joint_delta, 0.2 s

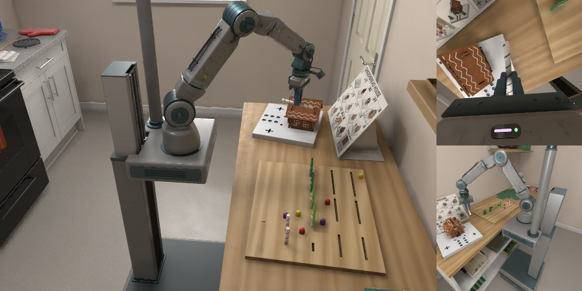R joints -14 31 22 97 -13 55 68, 510 262 216, 0 0 -100, -45 -89 0, 11. Torso joints 603. Base. Camera 359 -1272 984, -10 83 -55, 99 11 -1

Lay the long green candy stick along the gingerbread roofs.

R460544507419485541487497 B500500500
